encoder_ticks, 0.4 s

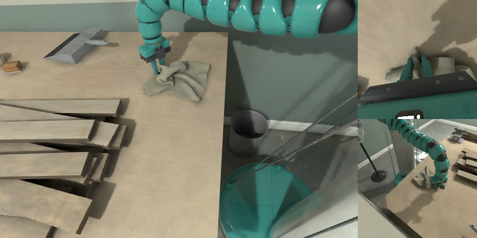R joints -78 24 27 5 16 -33 22, 611 207 835, 0 0 -100, 9 -100 0, 22. Torso joints 668. Camera 15 465 1318, 55 -29 -79, -56 -82 -9
1164,2318,2357,2105,2225,1674,2301,22,668

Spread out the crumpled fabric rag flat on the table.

1169,2318,2355,2104,2224,1675,2300,10,668
